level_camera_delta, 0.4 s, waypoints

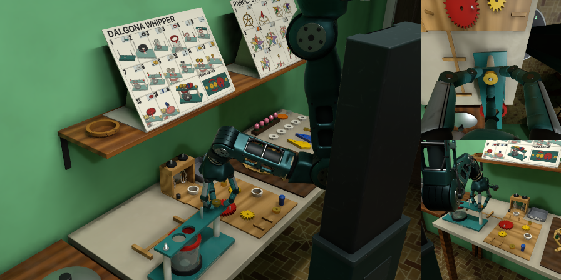R 19 757 1086, 1 100 0, 37 -1 -93, 38, tips 0 -27 153, 24 14 153, -23 13 152. Base. Camera 1698, 0 45 89, 100 0 0

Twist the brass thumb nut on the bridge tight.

R500499501500458501501t500500499i500500500m500500500 B500500500
